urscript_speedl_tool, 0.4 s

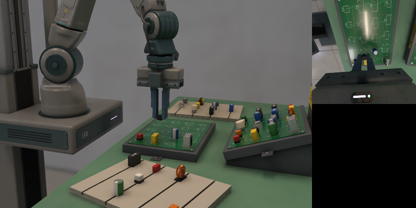R 12 240 869, 0 100 0, 94 0 -33, 14. Camera 327, 0 24 97, 100 -1 0

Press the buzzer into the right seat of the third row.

speedl(in_tool([-0.001, 0.000, 0.010, 0.00, 0.00, 0.00]), a=5)
rq_move(254)
